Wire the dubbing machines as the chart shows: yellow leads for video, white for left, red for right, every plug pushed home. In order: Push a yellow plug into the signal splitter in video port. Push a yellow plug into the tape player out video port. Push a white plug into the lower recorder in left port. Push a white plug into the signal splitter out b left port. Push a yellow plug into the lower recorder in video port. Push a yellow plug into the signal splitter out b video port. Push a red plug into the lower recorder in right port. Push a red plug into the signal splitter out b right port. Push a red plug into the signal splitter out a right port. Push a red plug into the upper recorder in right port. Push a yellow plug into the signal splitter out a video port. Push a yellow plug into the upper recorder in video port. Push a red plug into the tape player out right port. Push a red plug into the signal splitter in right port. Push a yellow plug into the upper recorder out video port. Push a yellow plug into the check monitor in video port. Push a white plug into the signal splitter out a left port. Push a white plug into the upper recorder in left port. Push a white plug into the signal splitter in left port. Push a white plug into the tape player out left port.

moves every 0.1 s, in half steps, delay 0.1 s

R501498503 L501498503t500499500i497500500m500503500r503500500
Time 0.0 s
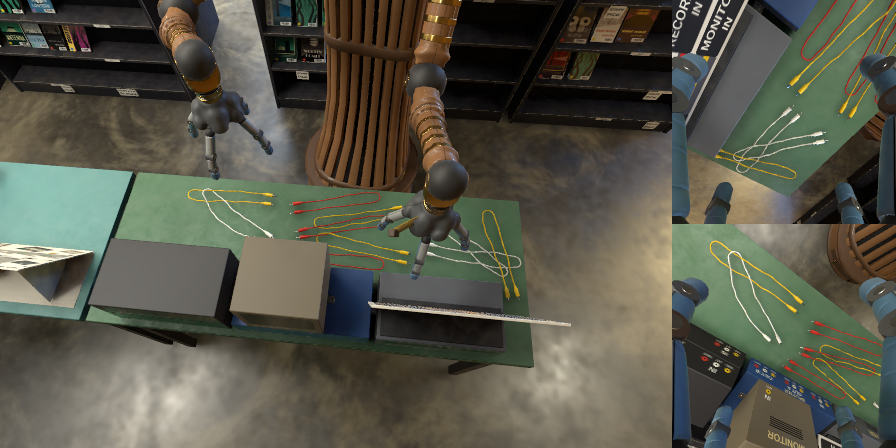C566 R425728413500600500596500474195t500390679i609500679m500609679r391500679e386696503 L553749351500600500404500526195t500610679i610500679m500390679r390500679e557713449

Lt500494501i491500502m500509502r509500502
Lt500472508i482500505m500518505r518500505
Lt500472507i482500504m500518504r518500504
Lt500472505i482500503m500518503r518500503
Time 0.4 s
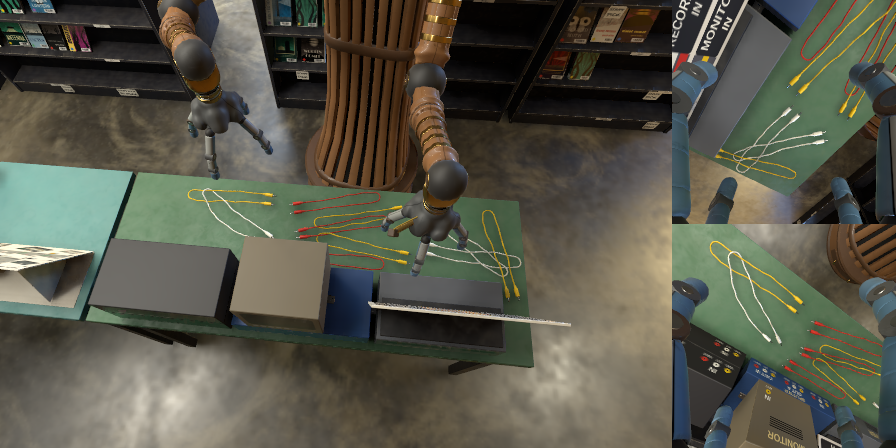C566 R424728413500600500596500474195t500390679i609500679m500609679r391500679e386696503 L553748351500600500404500526169t500592684i597500682m500403682r403500682e557713449

Lt500471502i482500502m500518502r518500502
Lt500471500i482500501m500518501r518500501
Lt500472498i482500501m500518501r518500501
Lt500478496i482500500m500518500r518500500
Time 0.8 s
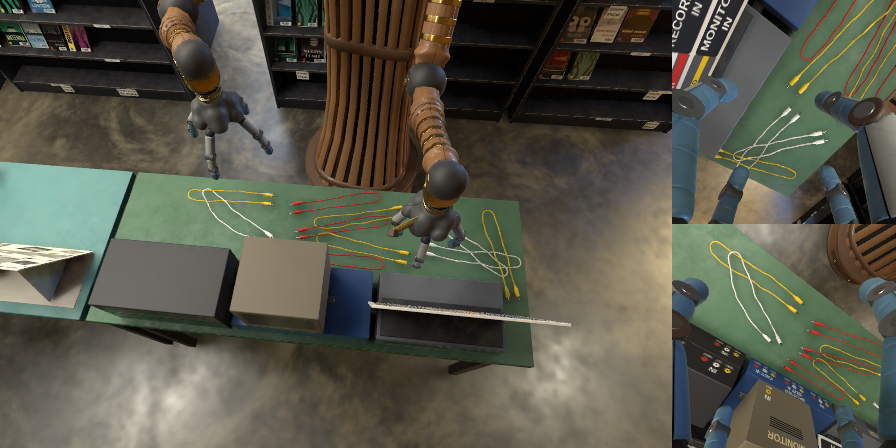C566 R424728413500600500596500474195t500390679i609500679m500609679r391500679e386696503 L553748351500600500404500526109t500555687i575500684m500425684r425500684e557713449

Lt500482495i482500499m500518499r518500499
Lt500487494i482500498m500518498r518500498
Li482500497m500518497r518500497
Li483500496m500516497r517500496
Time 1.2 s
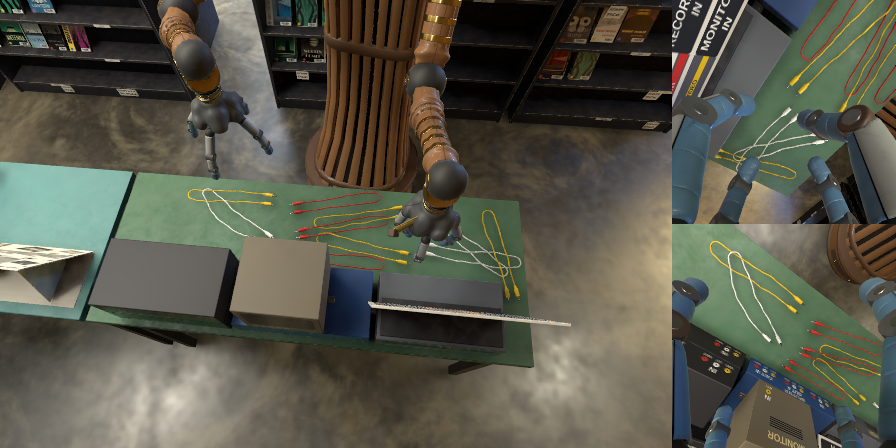C566 R424728413500600500596500474195t500390679i609500679m500609679r391500679e386696503 L553748351500600500404500526064t500532680i553500683m500447683r447500683e557713449

Li483500495m500514497r517500495
Li483500495m500513498r517500495
Li484500494m500511498r516500494
L504498504i484500493r516500493e488496496
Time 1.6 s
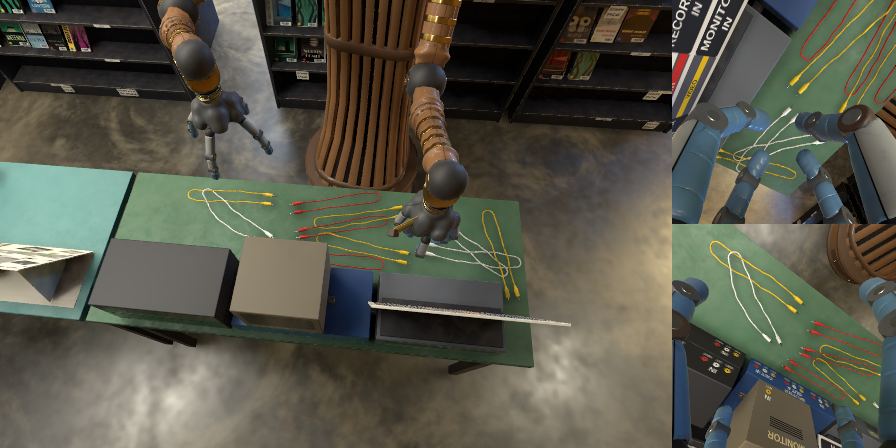C566 R424728413500600500596500474195t500390679i609500679m500609679r391500679e386696503 L553748351500600500404500526045t500530679i531500678m500465680r469500678e557713449

Li485500492r515500492
Li485500492r515500492
Li486500491r514500491
R504498502 Li486500490r514500490
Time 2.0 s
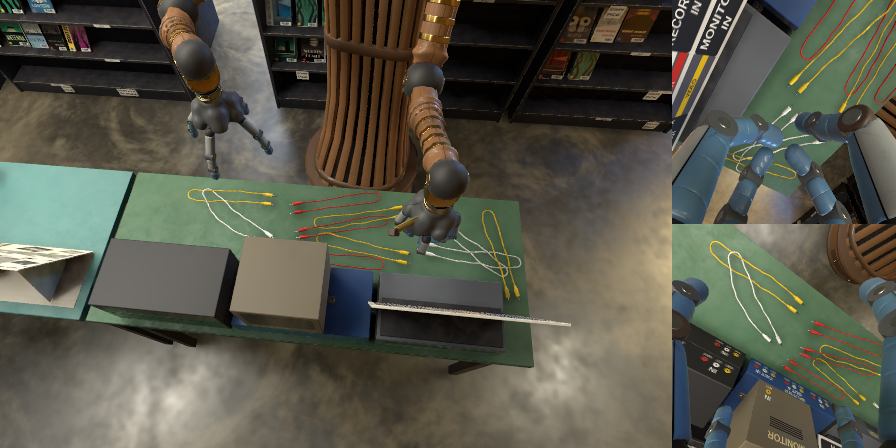C566 R424728413500600500596500474195t500390679i609500679m500609679r391500679e386696503 L553748351500600500404500526040t500530679i513500668m500470679r487500668e556713450

Li504500505r507500500
Li514500509r513500489
Li514500508r513500489
Li512500505r512500489
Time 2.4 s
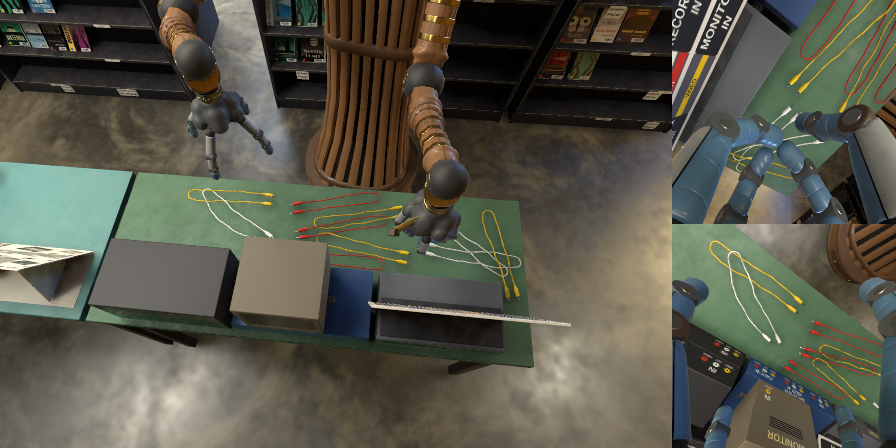C566 R425728413500600500596500474195t500390679i609500679m500609679r391500679e386696503 L553748351500600500404500526040t500530679i517500672m500470679r500500660e556713450

Li512500504r511500488
Li511500503r511500488
Li511500502r510500487
Li511500502r509500487
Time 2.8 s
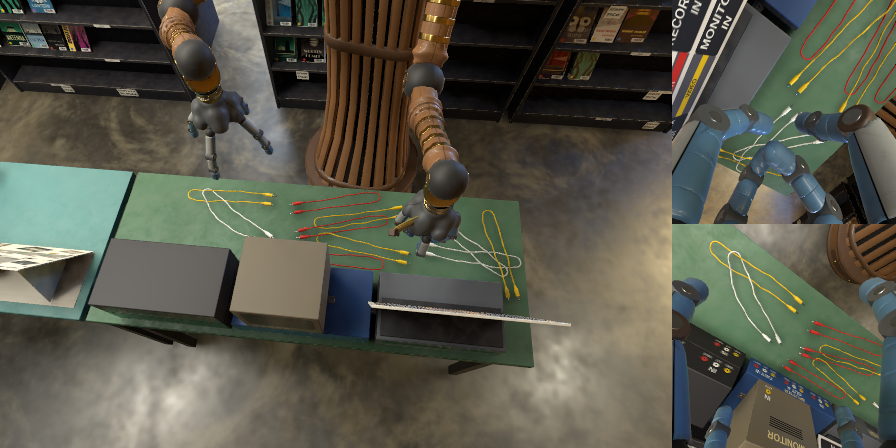C566 R425728413500600500596500474195t500390679i609500679m500609679r391500679e386696503 L553748351500600500404500526040t500530679i531500676m500470679r514500646e556713450

Li512500502r508500487
Li512500502r508500487
Li508500501r507500486
Lr504500489
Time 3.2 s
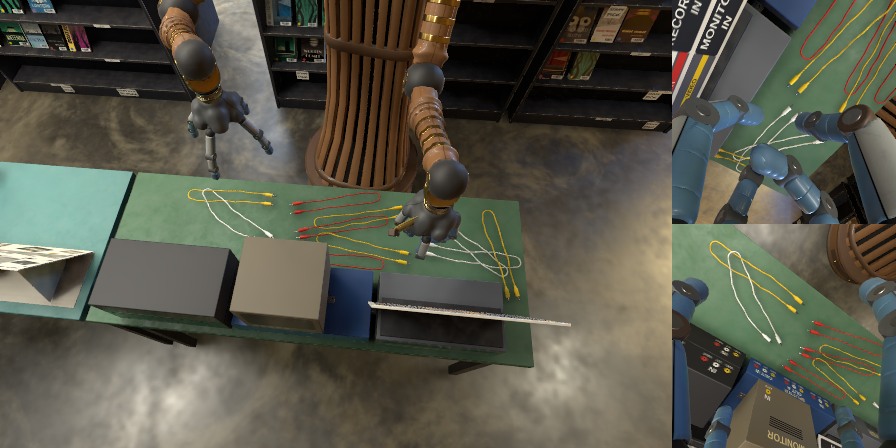C566 R425728413500600500596500474195t500390679i609500679m500609679r391500679e386696503 L553748351500600500404500526040t500530679i545500679m500470679r524500630e556713450

Lr502500492
Lr495500512
Lr493500514
Lr493500514
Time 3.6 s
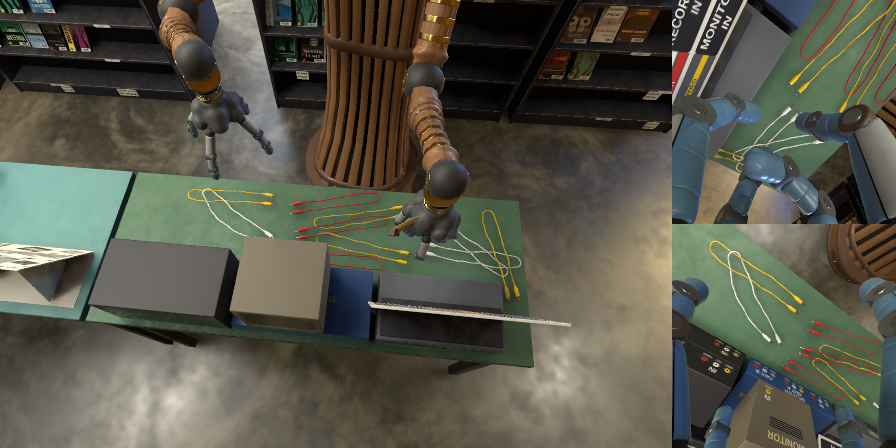C566 R425728413500600500596500474195t500390679i609500679m500609679r391500679e386696503 L553748351500600500404500526040t500530679i547500679m500470679r525500628e556713450

Lr491500514
Lr491500513
Lr490500513
Lr489500512
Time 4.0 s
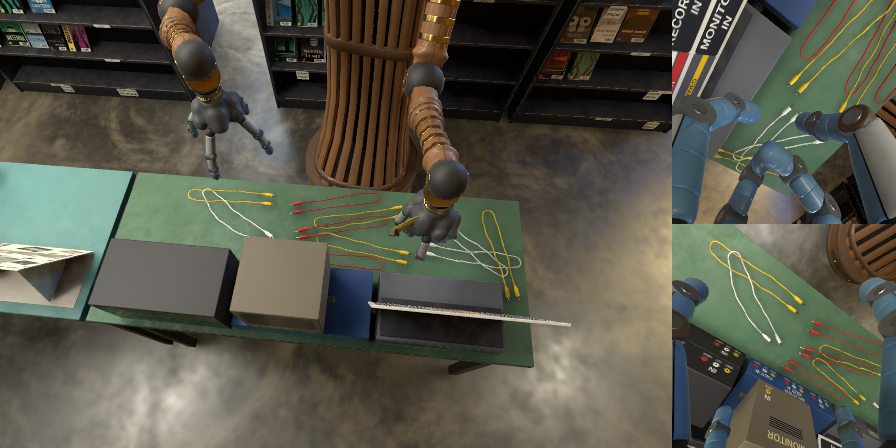C566 R425728413500600500596500474195t500390679i609500679m500609679r391500679e386696503 L553748351500600500404500526040t500530679i547500679m500470679r514500645e556713450

Lr489500512
Lr488500512
Lr487500511
Lr487500510
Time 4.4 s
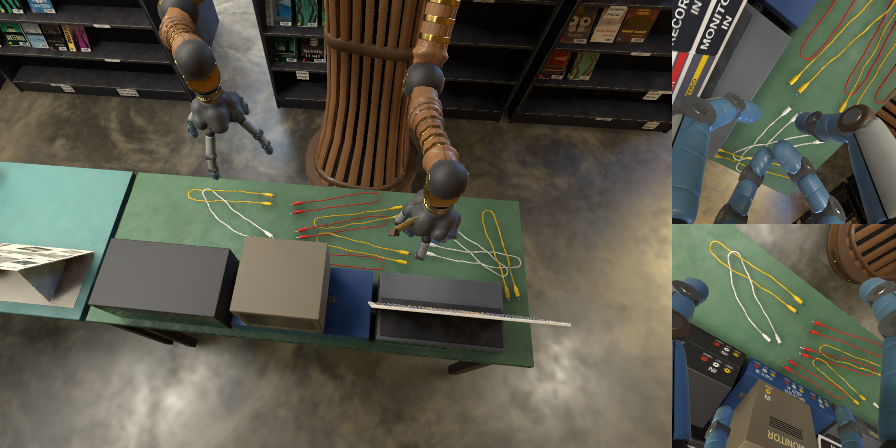C566 R425728413500600500596500474195t500390679i609500679m500609679r391500679e386696503 L553748351500600500404500526040t500530679i547500679m500470679r501500660e556713450

Lr486500510
Lr487500509
Li493500502r490500507
Lr492500506
